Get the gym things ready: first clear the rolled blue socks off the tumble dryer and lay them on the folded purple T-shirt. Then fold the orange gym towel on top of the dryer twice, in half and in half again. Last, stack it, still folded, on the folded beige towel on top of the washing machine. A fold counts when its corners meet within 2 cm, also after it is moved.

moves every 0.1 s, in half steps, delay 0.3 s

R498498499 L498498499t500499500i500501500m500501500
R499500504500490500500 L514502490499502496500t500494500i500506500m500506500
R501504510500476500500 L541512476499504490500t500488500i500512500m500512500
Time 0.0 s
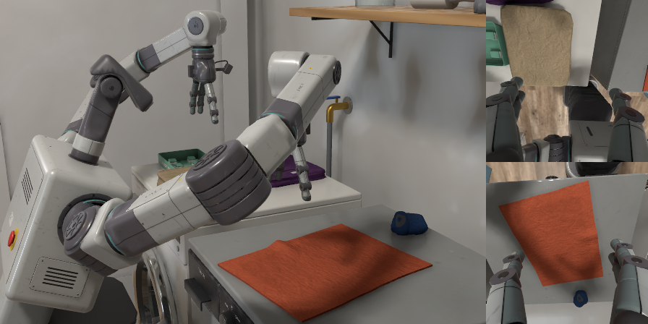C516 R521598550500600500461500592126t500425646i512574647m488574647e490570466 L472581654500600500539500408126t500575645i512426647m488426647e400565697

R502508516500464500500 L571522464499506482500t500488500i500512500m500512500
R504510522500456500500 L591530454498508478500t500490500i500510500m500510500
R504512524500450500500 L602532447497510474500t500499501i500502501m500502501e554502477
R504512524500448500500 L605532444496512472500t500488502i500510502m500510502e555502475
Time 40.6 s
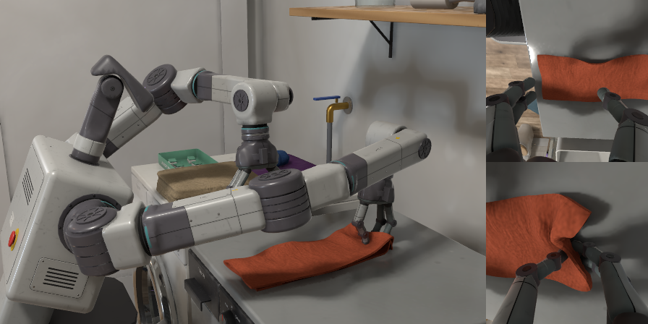C516 R568640574484598491587518547008t500495644i512514648m488526645e512593511 L506614557505599487592500539094t500556646i512445647m488445647e447561641

R491460498i500463483
R491474498i500463482m500489497
R496490499t500530480i500462482
Rt500531480i500462481
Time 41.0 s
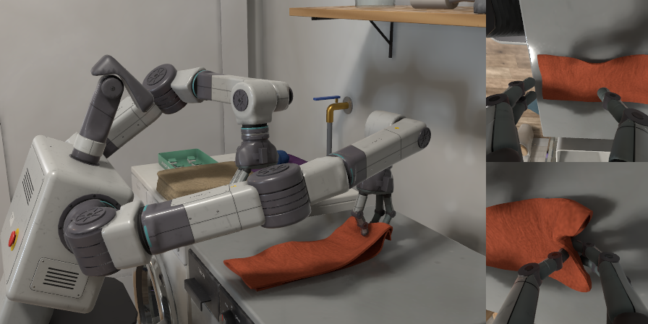C516 R567633573484598491587519546007t500496645i512514650m488526645e512590511 L506614557505599487592500539094t500556646i512445647m488445647e447561641

Rm500489497
hold
Rt500531479
R496498501m500488497 L497496503501502498500
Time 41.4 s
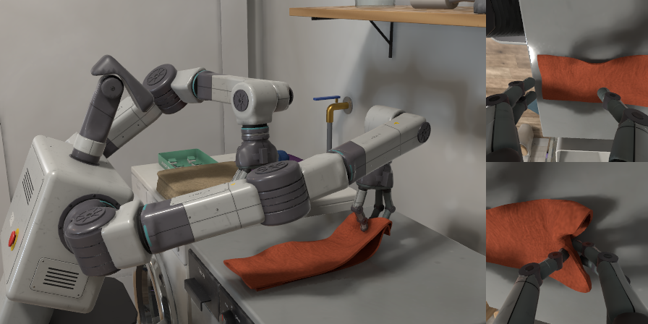C516 R567631573484598491587519546007t500496646i512515650m488526645e511589511 L506614557505599487592500539094t500556646i512445647m488445647e447561641

R501494504503500495500 L498496507501518496500
R508492508505500488500 L499494511498536494500
R513488509508500483500 L500494515498550492500
R515488510509500481500 L500492516499560490500e505514519
R518488512511498478500 L499492519501564487500e504516524
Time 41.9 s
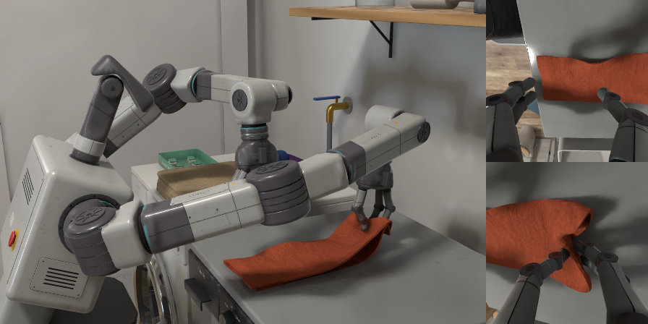C516 R568631573485599492587517547007t500496646i512515650m488525645e511589511 L506614558506599487594499533094t500556646i512445647m488445647e447561641

R518486512513498478500 L499492519500566485500e507520527
R520486513515500477500 L499494519500566485500
R520484513514500475500 L501490518500566485500
R520488513512500476500 L499494519500566485500
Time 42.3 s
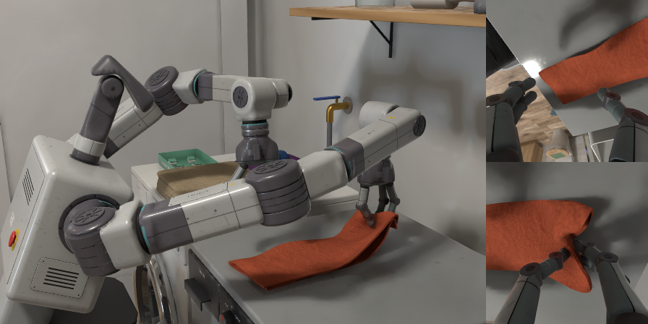C516 R572629576499600499588502547006t500497646i512515651m488526645e511587506 L507613561507598484599492491094t500556646i512445647m488445647e447563647

R520486513512500476500 L501494518502566485500
R518486514511500478500 L501492518502564483500
R515488510511500480500t500529480 L501490518502562483500
R511490509508498485500 L498492515500552485500
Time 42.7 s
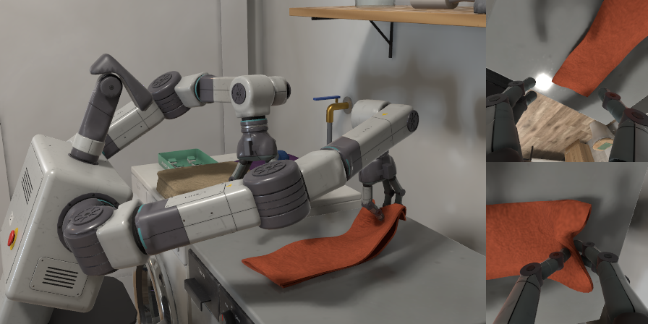C516 R577627578516598509587482546006t500498645i512516651m488526645e510586500 L507612565509598480582482445094t500556646i512445647m488445647e448567653

R508492506507500488500 L497494511501540489500
R503494503504500493500 L498496507500522494500
hold
L498498501500500500500
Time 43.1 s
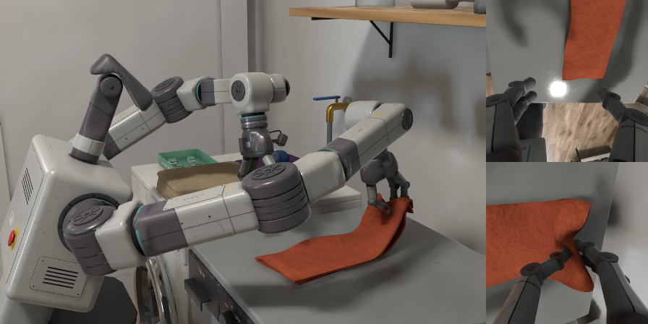C516 R582624581531594517582465545006t500499645i512516652m488527646e510586495 L508610568510597476543474414094t500556646i512445647m488445647e448571658

hold
hold
R478482489502500493500 L491498529495500497500t500495500i500503500m500503500e488506532
R458466476507500488500 L486498562490500494500t500493500i500505500m500508500
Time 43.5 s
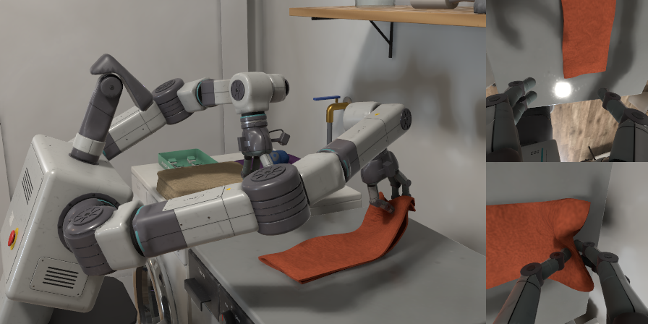C516 R583624581533593518582463544006t500499645i512516652m488527646e510586495 L508610569510597476537474411094t500556646i512445647m488445647e449572658

R443450466510500483500i500459479 L480498595483500492500m500505500
R431448461509500481500e472492419 L477502614479500493500t500497500i500505500m500505500
R426460456509500479500e464498414 L478504624477500492500i500505500m500504500
R422474451511500478500e459508412 L479502626477500492500i500505500m500504500
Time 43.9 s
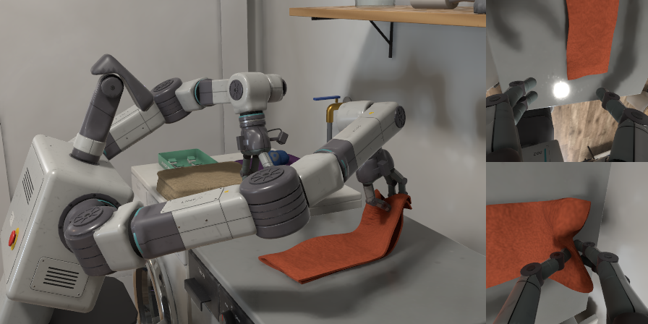C516 R579621579537591520580458543006t500499645i512517652m488527646e508585488 L507610575512595473537470412088t500553646i512447647m488447647e445572666

R422494449511500480500m500486495e457524412 L479504626477500492500t500498500
R420504449512500482500e454530417 L479502626477502492500t500497500
R423518455507498488500e459530434 L478502624479502491500t500495500i500505500m500505500
R433526460502498493500 L479502614479500491500t500499500i500501500m500501500
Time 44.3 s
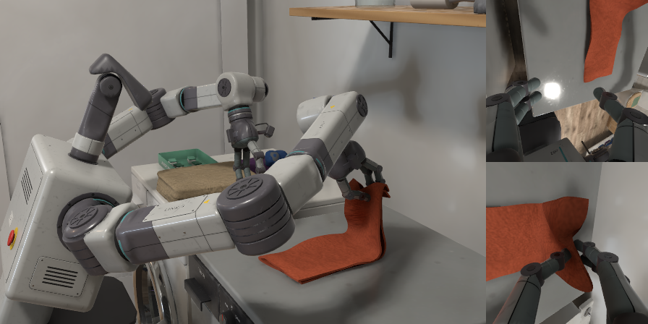C516 R564613569551582527572442539005t500499644i512517652m488527646e499585468 L503611600519589457535453419080t500550646i512453647m488453647e430584691

R442540464t500527482 L484504594484500494500t500497500i500503500m500503500
R447544467 L489502565488500495500t500501500i500498500m500498500e455524518
R449544466 L493500535
R452544468 Lt500501500
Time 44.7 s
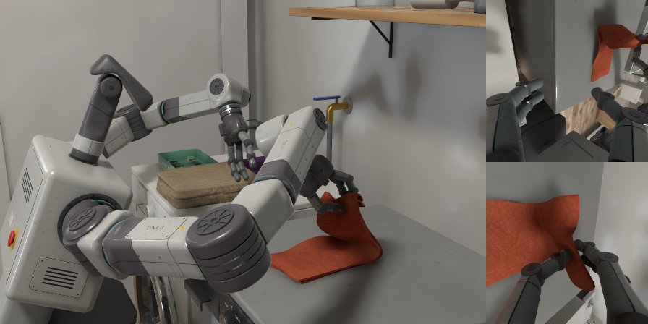C516 R548616559559574532565433536005t500500644i512517652m488528646e489592452 L499612627524578443530438428073t500546646i512456647m488456647e409598707

R465540477
R475538484
R483534490
R485530492
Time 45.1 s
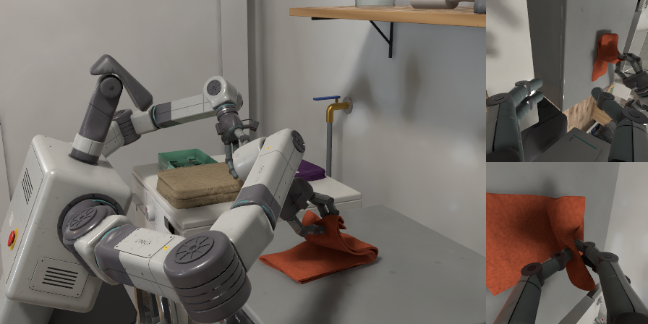C516 R537626552559574532565433536005t500500644i512517652m488528646e482598443 L497612636526575439529433431075t500547646i512455647m488455647e402601710

R490516494
hold
R498498501
hold
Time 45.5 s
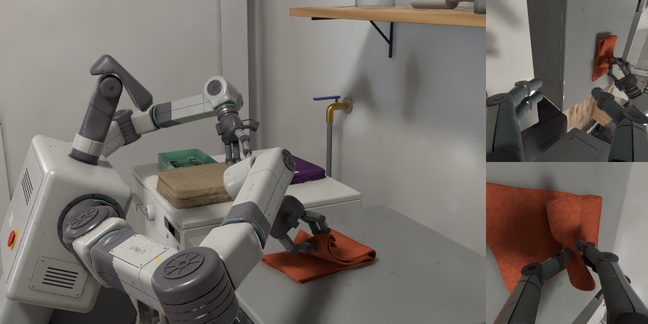C516 R533635550559574531565433536005t500500644i512517652m488528646e478602440 L498613636526575439529434431075t500547646i512455647m488455647e402601710

hold
hold
R499496498
L498496501
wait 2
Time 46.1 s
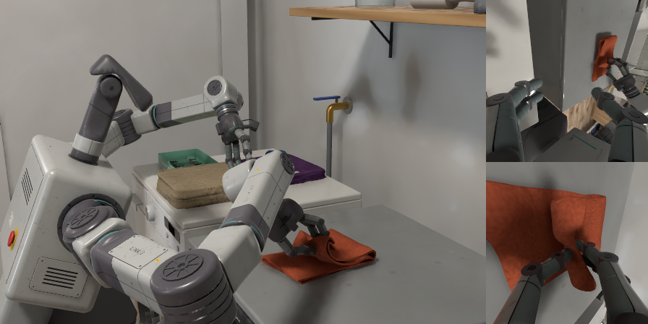C516 R533635549559575531566433536005t500500644i512518652m488528646e478603440 L498613636526575439529434431075t500547646i512455647m488455647e402601710

hold
R500496500t500521485i500463482m500487496
R502494501t500500496i500485491m500495498
R502492501t500476501i500510495m500504500
R502492501t500470502i500517495m500508501
R502492501t500465502i500521496m500509501
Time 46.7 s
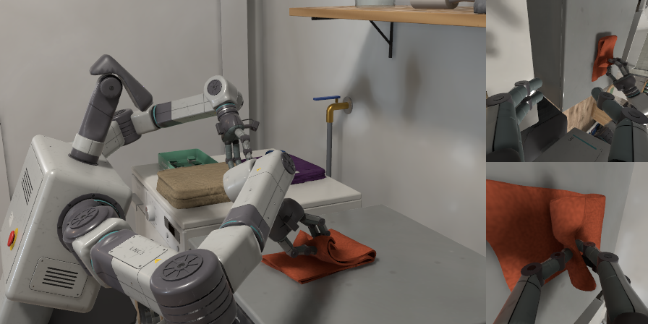C516 R534635550559575531565433536006t500499644i512517652m488528646e478602440 L498612636526575439529434431075t500547646i512455647m488455647e402601710

R501492502i500515498m500506501
R501492502t500490500i500506500m500502500
R500492500t500498500
R490492494496500509500i500499501
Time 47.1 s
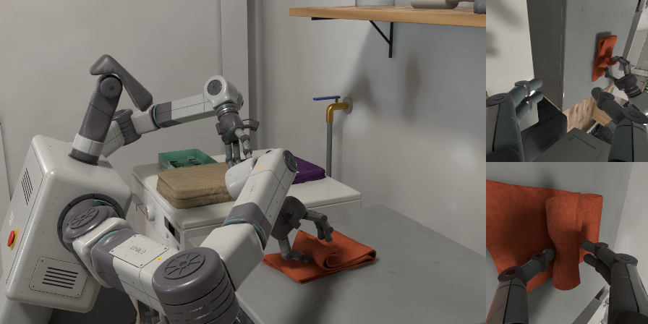C516 R534634550559575531565433536049t500467646i512533647m488535647e479602440 L498612636526575439529434431075t500547646i512455647m488455647e402601710

R478492489490500517500t500501500i500499500
R474492488489500522500
R474494487489500522500
R472494487487500522500
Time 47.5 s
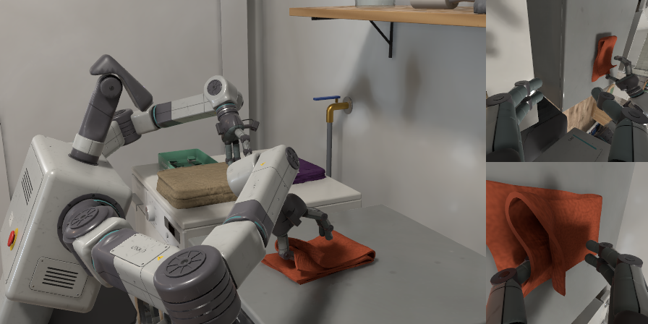C516 R533633549554579529570439538056t500462645i512536647m488536647e480601441 L498612636526575439529434431075t500547646i512455647m488455647e402601710

R474494487487502522500e513480517
R474490487488500524500
R476480488486500525500
R486462494487500522500
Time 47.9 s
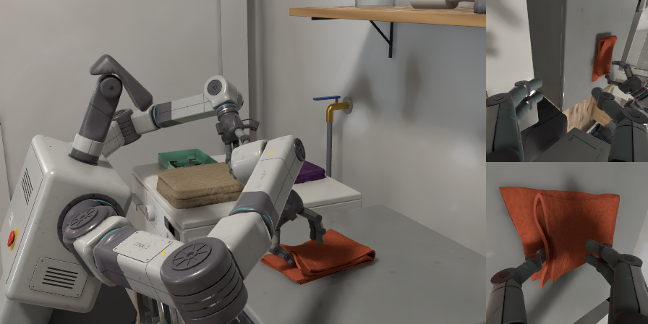C516 R527633546542588523577453542056t500463645i512536647m488536647e482600443 L498612636526575439529434431075t500547646i512455647m488455647e402601710

R498446501489500520500
R516446514489500522500
R534458526487500522500
R552478538487500522500
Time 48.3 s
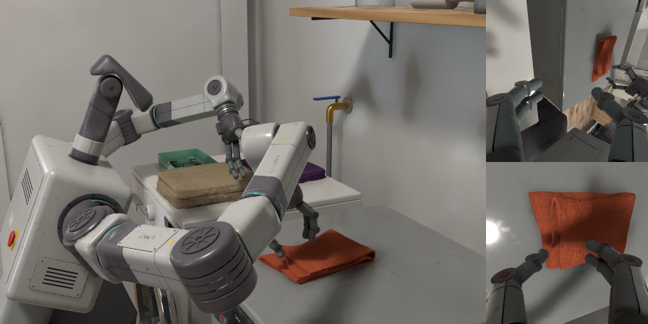C516 R524627544526596514584471545056t500463645i512536647m488536647e485595447 L498612636526575439529434431075t500547646i512455647m488455647e402601710

R562494543489500522500e550468584
R554502539490500517500e541478574
R541500528492500510500
R521500515497500505500
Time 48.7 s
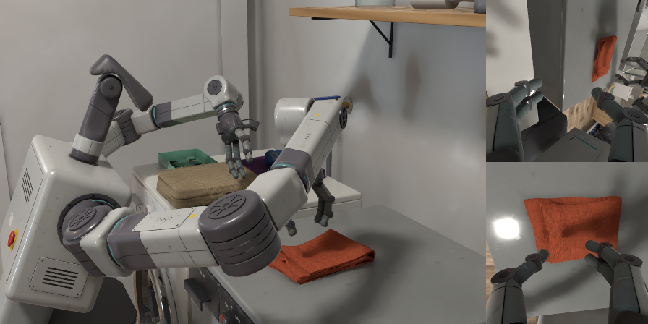C516 R534621551506600504588493547056t500463645i512536647m488536647e497586464 L498613636526575439529434431075t500547646i512455647m488455647e402601710

hold
R498496499500500500500
hold
hold
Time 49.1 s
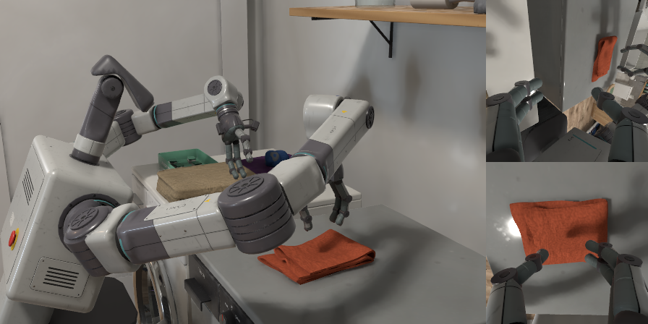C516 R540621556501600501588499548056t500463645i512536647m488536647e501584471 L498613636526575439529434431075t500547646i512455647m488455647e402601710

hold
hold
R486506479503494495500t500506500i500494500m500494500
R474516459506488492500t500511500i500489500m500489500
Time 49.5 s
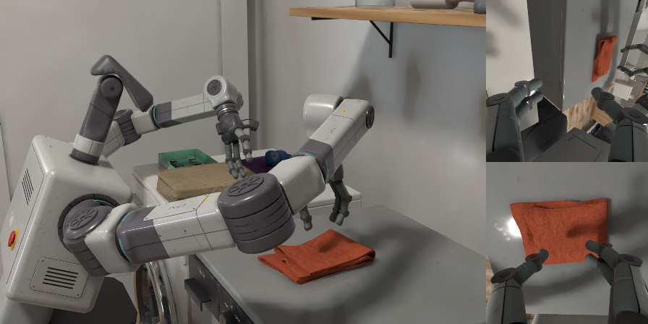C516 R540621556500600500588499548056t500463645i512536647m488536647e501584472 L498612636526575439529434431075t500547646i512455647m488455647e402601710

R469520446508484492500t500512500i500488500m500488500
R468522442508482490500t500512500i500488500m500488500
R466522443508482490500t500504499i500497499m500497499
R467522447508484490500t500513496i500490497m500490497
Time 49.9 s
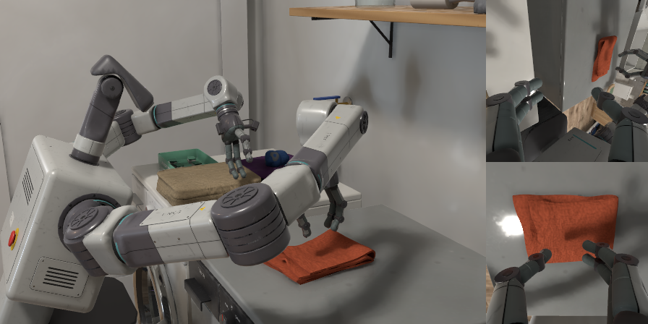C516 R536624548505600504584493554038t500472646i512527647m488527647e496589462 L498612636526575439529434431075t500547646i512455647m488455647e402601710

R470524452506486490500t500503500i500496500m500496500
R477526461504486493500t500510497i500492498m500492498
R485526477t500497502i500502501m500502501
R494526491t500504499i500497499m500497499
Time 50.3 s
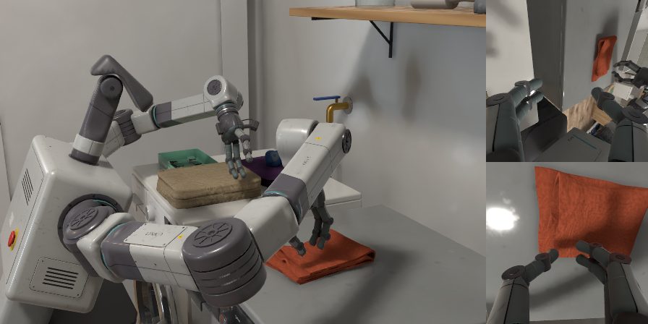C516 R529630537513599511576483563018t500483643i512518645m488518645e486597447 L498612636526575439529434431075t500547646i512455647m488455647e402601710

R498526499t500496502i500502501m500503501
R498524501i500501501m500502501
hold
R498502499t500498501i500502501m500501501
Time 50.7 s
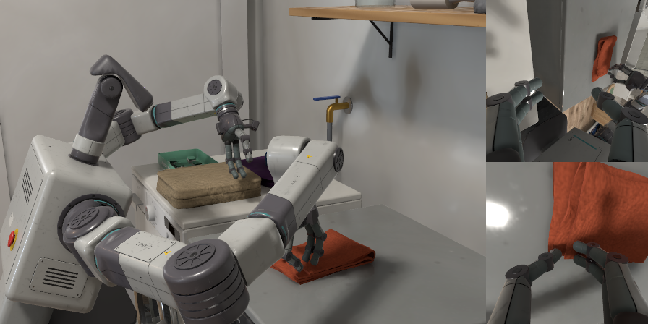C516 R528636534513598512573482566015t500484644i512517645m488517645e482600443 L498612636526575439529434431075t500547646i512455647m488455647e402601710

Rt500498501
Rt500498501i500502501m500501501
hold
Rt500502501i500499501m500498501
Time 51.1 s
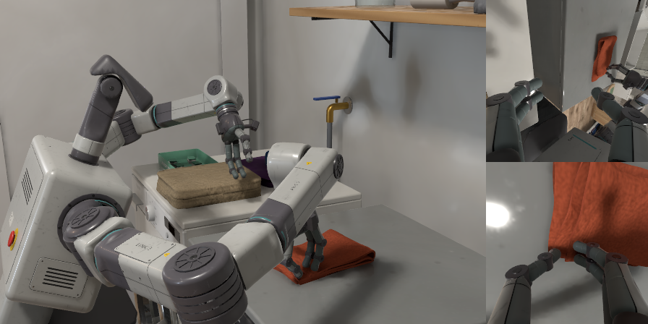C516 R528638534513598512573482566019t500482645i512517646m488518646e482601443 L498612636526575439529434431075t500547646i512455647m488455647e402601710

R496498499503498495500t500505500i500496500m500496500
R493500496504498493500t500505500m500495500
R492500494506500492500t500505500i500495500m500494500
R492498494508500492500i500495500
R492498494510500491500t500501500i500498500m500499500
R492500494509500489500t500511495i500491496m500491496
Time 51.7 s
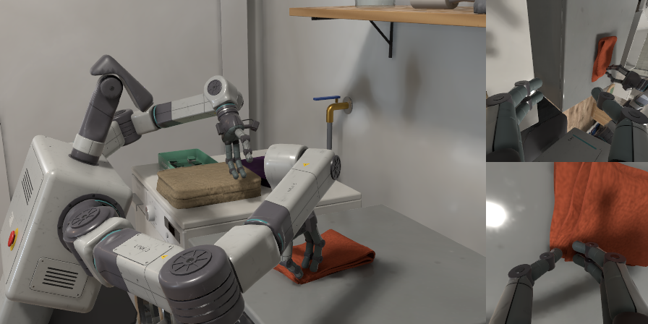C516 R527638533517598514572478566013t500486646i512516647m488515647e479603441 L498612636526575439529434431075t500547646i512455647m488455647e402601710

R495500495506500492500t500520490i500485493m500484493
R495498497505500495500t500518491
Rt500508496i500492497m500492497
R498496501t500502500i500497500m500497499
